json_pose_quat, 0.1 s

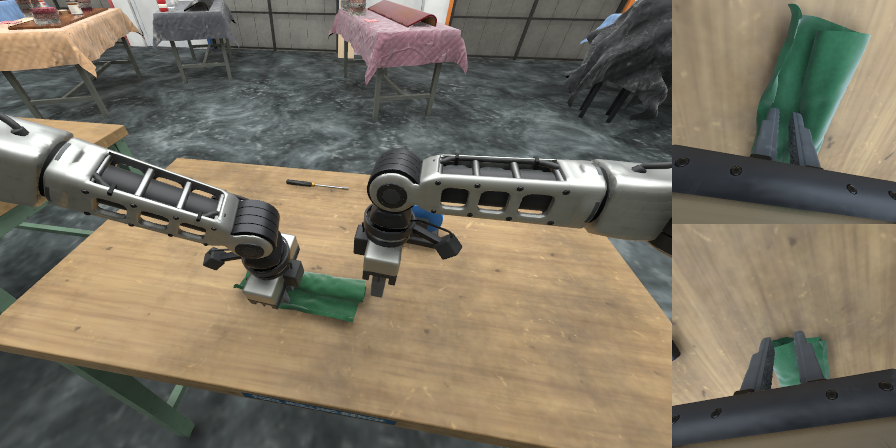R 417 -56 917, 0 0 -100, -98 21 0, 24. L 424 113 866, 21 -4 -98, 96 -20 21, 13. Base. Camera 122 4 1322, 73 3 -68, 5 -100 0
{"right": {"position": [0.417, -0.056, 0.917], "rotation": [0.000, -0.630, 0.776, -0.001], "gripper": 0.024}, "left": {"position": [0.424, 0.113, 0.866], "rotation": [0.083, 0.771, 0.628, 0.067], "gripper": 0.013}, "base": [0.000, 0.000, 0.000]}

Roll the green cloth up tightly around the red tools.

{"right": {"position": [0.418, -0.056, 0.917]}, "left": {"position": [0.425, 0.113, 0.864], "rotation": [0.075, 0.771, 0.629, 0.056], "gripper": 0.014}}
